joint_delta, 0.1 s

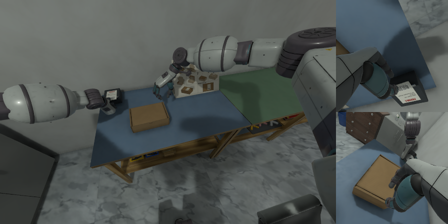R joints 117 41 -109 87 129 -54 -65, 743 -121 168, 0 -1 -100, -5 100 -1, 30, tips 22 33 153, 29 83 154, 6 83 154. L joints 115 45 -122 96 50 -37 -94, 858 252 85, 95 1 -32, 31 21 93, 13, tips 21 -34 154, 23 -81 155, 8 -54 93. Torso joints 484. Base. Head -13 48. Camera 189 -18 646, 65 -15 -75, -23 -97 0

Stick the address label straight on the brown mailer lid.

R500500500500500500500501t500500500i500500500m500500500 L500499500496503502497500t500500500i499500500m500500500 B500500500 E500500
